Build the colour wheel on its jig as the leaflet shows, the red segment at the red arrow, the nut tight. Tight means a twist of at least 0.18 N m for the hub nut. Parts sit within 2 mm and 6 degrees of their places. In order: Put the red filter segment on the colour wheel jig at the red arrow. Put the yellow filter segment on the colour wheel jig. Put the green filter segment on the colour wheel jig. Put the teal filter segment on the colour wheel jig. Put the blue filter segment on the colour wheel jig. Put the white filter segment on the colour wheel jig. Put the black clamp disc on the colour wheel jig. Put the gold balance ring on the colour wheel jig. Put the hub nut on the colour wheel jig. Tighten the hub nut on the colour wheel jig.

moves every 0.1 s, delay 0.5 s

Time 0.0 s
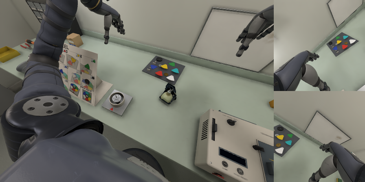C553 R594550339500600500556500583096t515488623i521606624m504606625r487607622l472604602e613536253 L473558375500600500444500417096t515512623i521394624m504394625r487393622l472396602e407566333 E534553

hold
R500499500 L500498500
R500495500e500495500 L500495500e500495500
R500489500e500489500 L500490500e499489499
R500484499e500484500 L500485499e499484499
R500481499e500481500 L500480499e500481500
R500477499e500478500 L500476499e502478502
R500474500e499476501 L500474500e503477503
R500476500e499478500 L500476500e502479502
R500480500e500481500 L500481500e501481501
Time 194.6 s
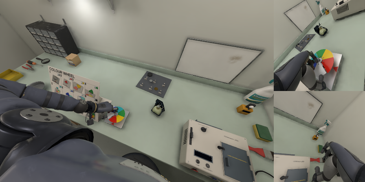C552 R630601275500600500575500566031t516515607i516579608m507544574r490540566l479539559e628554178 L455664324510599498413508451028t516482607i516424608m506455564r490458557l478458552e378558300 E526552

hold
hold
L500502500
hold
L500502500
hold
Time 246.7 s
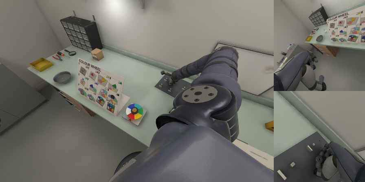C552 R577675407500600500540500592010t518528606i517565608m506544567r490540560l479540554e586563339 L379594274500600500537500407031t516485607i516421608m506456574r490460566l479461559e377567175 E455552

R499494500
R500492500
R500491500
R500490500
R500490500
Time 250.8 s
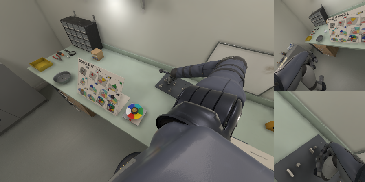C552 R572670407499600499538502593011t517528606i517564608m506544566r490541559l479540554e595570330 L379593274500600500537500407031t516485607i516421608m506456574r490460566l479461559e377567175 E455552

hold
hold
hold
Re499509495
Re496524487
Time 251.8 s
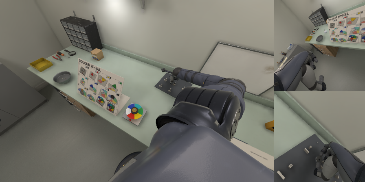C552 R577668407500600500540500592011t517528607i518564608m506544566r490542559l479540554e598586317 L379593274500600500537500407031t516485607i516421608m506456574r490460566l479461559e377567175 E455552

Re474530489
Re481520493
hold
hold
hold
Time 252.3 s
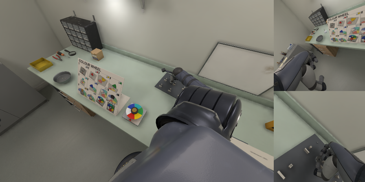C552 R577668407499600500540500592011t517528607i518564608m506544566r490542559l479540554e591604308 L379593274500600500537500407031t516485607i516421608m506456574r490460566l479461559e377567175 E455552

R500489500500496500500
R498476499500490500500
R494463494500480500500t500502498
R488457488500471500500i500497499
R479457481500466500500
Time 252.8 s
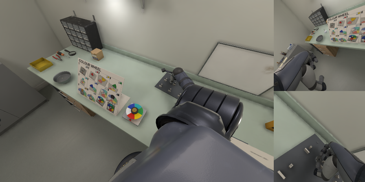C552 R577668407500600500540500592011t517528607i518564608m506544566r490542559l479540554e583613305 L379593274500600500537500407031t516485607i516421608m506456574r490460566l479461559e377567175 E455552

R472463474500465500500t500503499i501496498
R467474468500465500500m500500499r499500499l500501499
R463483465499465501500t500504498i501495497m500500498r499501498l500501498
R462491464499465501500t500505497i501494497m500500497
R461495464499465501500r500501498
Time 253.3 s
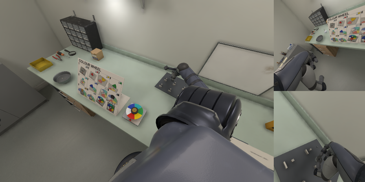C552 R574654405500600500514500599011t517528607i518564608m506544566r490542559l479540554e593606303 L379593274500600500537500407031t516485607i516421608m506456574r490460566l479461559e377567175 E455552

R460499463499465501500
R459501463499465501500m500501499l500500499
R460500462499465501500
R460499462499465500500
R460499463500465500500
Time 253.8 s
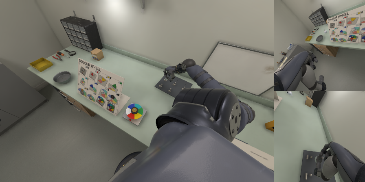C552 R557642388501600500452500588011t517528607i518564608m506544564r490542557l478541552e603597296 L379593274500600500537500407031t516485607i516421608m506456574r490460566l479461559e377567175 E455552

R459499465500465501500
R460500465499466501500
R460501465499466500500e492488533
R460503464499465500500
R461504464499465501500
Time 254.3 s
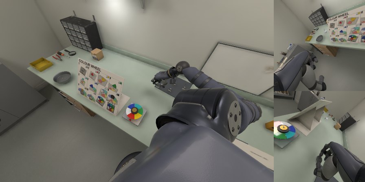C552 R536641369501600500409501541011t517528607i518564608m506545563r490543556l478541551e604593297 L379593274500600500537500407031t516485607i516421608m506456574r490460566l479461559e377567175 E455552

R462507465499466501500
R465510467499468500500e469513530
R471515472500472500500e467528517
R476519477499476501500
R485520485499482501500
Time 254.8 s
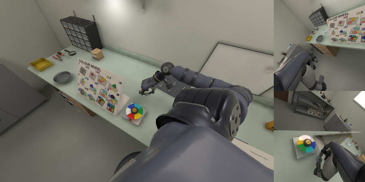C552 R514641350501600501402501479011t517528607i518564608m506545563r490543556l478541551e601587312 L379593274500600500537500407031t516485607i516421608m506456574r490460566l479461559e377567175 E455552

R492519493500487501500
R498515498500492500500
R500509500t500503498i501495498
R500504500t500501499i501497499m500499501l501500501
Rm500499502r500499502l501500502
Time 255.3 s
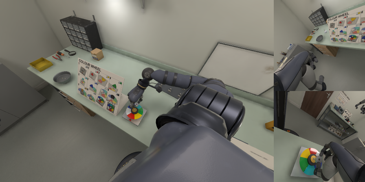C552 R498648334501600500428501431011t517528607i518564608m506545563r490543556l478541551e586595326 L379593274500600500537500407031t516485607i516421608m506456574r490460566l479461559e377567175 E455552

Rm500499503
Ri500497499r500499502l500499502
hold
hold
R500501501
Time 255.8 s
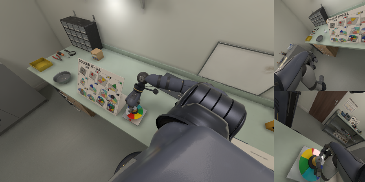C552 R495655332501600500438500422011t517528607i518564608m506545563r490543556l478541551e580600326 L379593274500600500537500407031t516485607i516421608m506456574r490460566l479461559e377567175 E455552

R499502501
R498503501
hold
R499502501
R500503501
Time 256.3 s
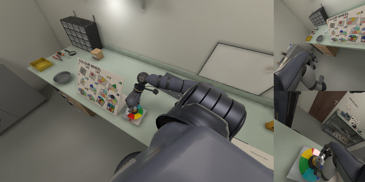C552 R495655332500600500438500422011t518528607i518564608m506544566r490542559l478540553e581600326 L379593274500600500537500407031t516485607i516421608m506456574r490460566l479461559e377567175 E455552

R500504500
R500504500
R500504500
R500504500
Rt500503499i501495499m500500501r500500501
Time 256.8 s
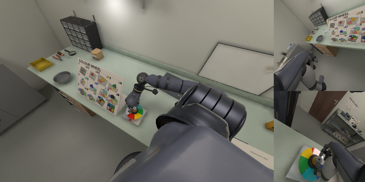C552 R495656333500600500438500422011t518528607i518564608m506544566r490542559l478540553e580601326 L379593274500600500537500407031t516485607i516421608m506456574r490460566l479461559e377567175 E455552

R500500500i501495499r500501500
Rt500504498m500500499r500501499l501501499
Ri501495498
hold
Rm500500499r500500499l500500499
